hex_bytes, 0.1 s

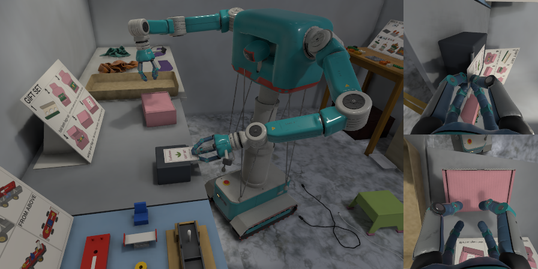R -231 424 1155, 15 99 -7, -48 1 -88, 43, tips 0 -28 123, 28 0 123, 0 28 123, -28 0 123. L -6 527 712, -93 37 3, -26 -61 -75, 3, tips 0 7 123, 8 0 123, 0 -9 123, -8 0 124. Base. Camera 1365, 1 54 84, 100 -3 0

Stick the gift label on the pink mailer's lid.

800800800800800800A878008008008008008008008008008008008007F78047E8800800800FFF8008008007EA8007F480080F7F780E8007F4800800800
